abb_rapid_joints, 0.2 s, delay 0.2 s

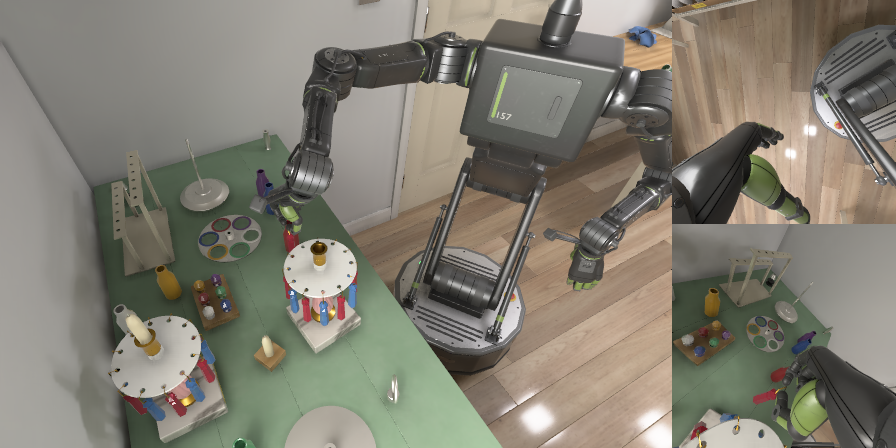R joints 99 38 -108 64 81 -107 137, 551 -383 983, 3 8 -100, -42 -90 -9, 3, tips 19 34 106, 18 59 108, 6 45 62, -10 43 56, -22 42 51. L joints -32 31 -14 126 16 -103 33, 85 268 698, -78 7 -62, -62 -20 76, 96, tips 15 12 123, 21 -106 124, 4 -106 125, -13 -107 122, -28 -104 102. Torso joints 426. Base. Camera 1033 -8 1630, -61 -32 -73, -46 89 -1
T_ROB_R: MoveAbsJ [99.4,37.9,-107.8,63.8,81.0,-106.6,137.1], vmax, fine, tool0;
T_ROB_R: g_MoveTo 3.3;
T_ROB_R: Set_thumb [18.6,33.6,105.9];
T_ROB_R: Set_index [18.2,58.7,108.3];
T_ROB_R: Set_middle [6.1,45.2,62.3];
T_ROB_R: Set_ring [-10.4,43.2,55.7];
T_ROB_R: Set_little [-22.1,41.9,50.8];
T_ROB_L: MoveAbsJ [-32.3,31.4,-13.5,126.3,15.7,-103.1,33.4], vmax, fine, tool0;
T_ROB_L: g_MoveTo 96.0;
T_ROB_L: Set_thumb [15.1,12.0,123.1];
T_ROB_L: Set_index [21.1,-105.7,124.2];
T_ROB_L: Set_middle [4.0,-106.2,125.3];
T_ROB_L: Set_ring [-12.5,-106.9,121.5];
T_ROB_L: Set_little [-28.1,-104.4,102.2];
Set_torso [426.0];
Set_base [0.0,0.0,0.0];

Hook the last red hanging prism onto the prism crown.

T_ROB_R: MoveAbsJ [98.4,35.8,-107.2,62.0,81.5,-107.0,138.5], vmax, fine, tool0;
T_ROB_R: g_MoveTo 0.0;
T_ROB_R: Set_thumb [18.4,37.0,103.9];
T_ROB_R: Set_index [19.4,54.1,105.7];
T_ROB_R: Set_middle [6.1,44.4,63.1];
T_ROB_R: Set_ring [-10.7,43.6,55.5];
T_ROB_R: Set_little [-21.7,41.9,50.7];
Set_base [0.0,-0.1,0.0];
